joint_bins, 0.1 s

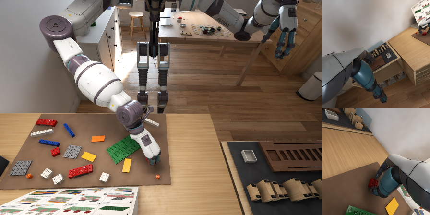R joints 91 29 -103 77 62 -35 32, 826 -40 47, 1 0 -100, 85 53 1, 20, tips 21 30 153, 23 86 155, 9 54 93. L joints 8 59 44 127 70 -100 14, 455 544 411, 0 0 -100, -100 0 0, 119, tips 21 13 152, 30 -130 154, 6 -130 154. Torso joints 532. Base. Camera 1140 -51 748, -66 9 -74, 6 100 6

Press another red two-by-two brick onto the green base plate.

128 128 128 128 128 128 128 42 128 128 128 128 128 128 128 128 128 128 128 128 128 128 128 128 255 128 128 128 128 128 128 128 128 128 128 128 128 128
